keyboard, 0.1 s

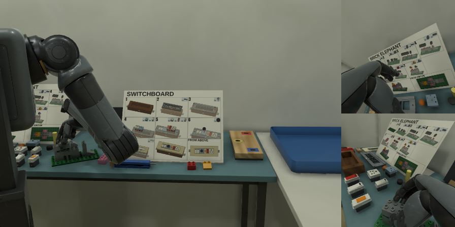R -460 451 1192, -43 87 -23, -46 0 89, 25, tips 16 26 123, 25 68 124, 6 68 124, -14 43 56. L -655 243 1280, 0 100 0, 38 0 -92, 96, tips 17 13 122, 29 -106 123, 6 -107 125, -18 -107 121. Base. Camera 1286, -1 27 96, 100 3 0

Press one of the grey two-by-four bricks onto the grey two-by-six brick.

R> f2 j1 x15 thumb 0 -4 1 index 1 2 1 middle 0 2 1
